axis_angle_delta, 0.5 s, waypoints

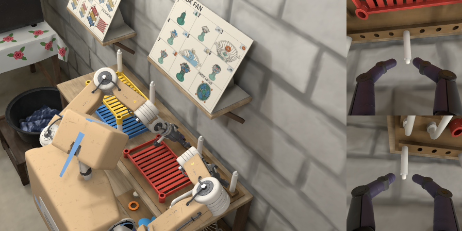R 541 -114 183, 66 6 -75, -9 100 0, 30, tips 0 -25 145, 0 22 146. L 540 134 183, 66 -5 -75, 7 100 0, 29, tips 0 24 145, 0 -22 145. Base. Camera -281 -873 1528, 44 59 -68, 82 -57 4

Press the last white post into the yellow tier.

right position: 5.6 0.5 -4.4; rotation: 0.29 -0.72 -0.64 0.6; gripper: 3.6; thumb: 0.0 -0.2 0.1; index: 0.0 0.3 0.1
left position: 6.0 0.6 -4.6; rotation: 0.05 -0.78 -0.63 0.8; gripper: 3.6; thumb: 0.0 0.3 0.1; index: 0.0 -0.4 0.1
base: 0.0 0.0 0.0
